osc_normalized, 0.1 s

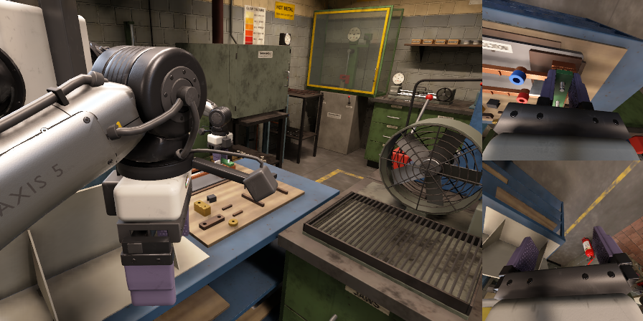R 347 -357 299, 0 0 -100, 0 -100 0, 94. L 389 518 74, 0 0 -100, 75 67 0, 25. Base. Camera 411 -615 510, 5 93 -37, 100 -5 3

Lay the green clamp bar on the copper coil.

[0.000, 0.000, 0.000, 0.000, 0.000, 0.000, -1.00, 0.000, -0.001, 0.003, 0.000, 0.000, 0.000, 0.26, 0.000, 0.000, 0.000]
